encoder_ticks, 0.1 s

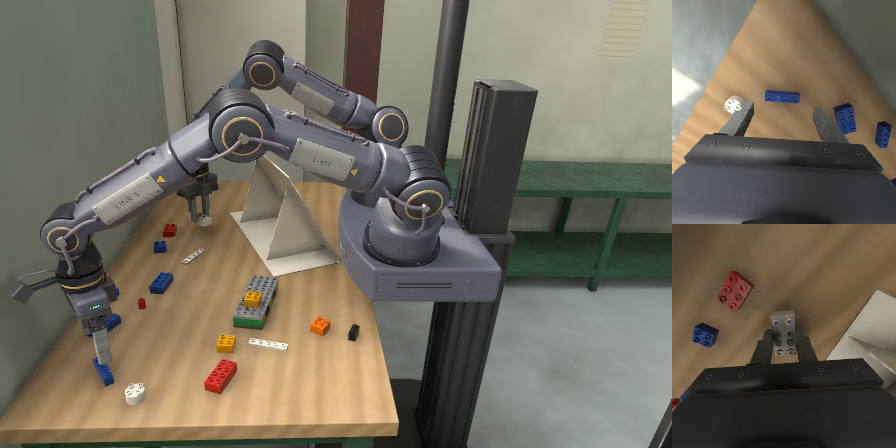R joints -15 66 -43 76 27 46 17, 569 -263 855, 0 1 -100, -66 -75 -1, 30. L joints 7 65 -14 52 -8 59 29, 633 321 877, 0 0 -100, 60 -80 0, 85. Torso joints 591. Base. Camera 272 997 1439, -7 -90 -43, -100 6 4
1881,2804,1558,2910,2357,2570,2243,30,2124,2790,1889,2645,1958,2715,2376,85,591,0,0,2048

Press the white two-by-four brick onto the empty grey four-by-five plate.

1820,2785,1537,2933,2359,2592,2318,0,2124,2790,1889,2644,1958,2716,2376,85,591,0,0,2048
